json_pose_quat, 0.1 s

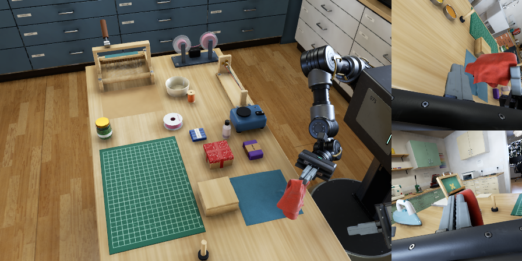R 582 231 994, 78 59 23, 60 -80 0, 2. L 511 397 944, 85 -31 -43, 0 -81 59, 0. Camera 1067 797 1816, -19 -71 -68, -97 26 0
{"right": {"position": [0.582, 0.231, 0.994], "rotation": [0.249, -0.590, -0.198, -0.742], "gripper": 0.002}, "left": {"position": [0.511, 0.397, 0.944], "rotation": [0.270, 0.831, 0.152, 0.462], "gripper": 0.000}}

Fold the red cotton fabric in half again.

{"right": {"gripper": 0.003}}
